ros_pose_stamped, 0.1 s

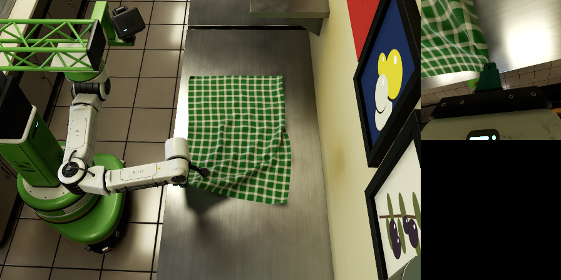R 678 -297 1001, 0 0 -100, -9 -100 0, 2. Camera 871 -966 2339, -7 54 -84, 100 6 -5
pose: {position: {x: 0.6776, y: -0.2967, z: 1.0008}, orientation: {x: 0.999, y: -0.045, z: 0.001, w: 0.000}}
gripper: {position: 0.0019}

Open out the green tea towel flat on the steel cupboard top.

pose: {position: {x: 0.6709, y: -0.3118, z: 0.9779}, orientation: {x: 0.999, y: -0.034, z: 0.001, w: 0.000}}
gripper: {position: 0.0010}
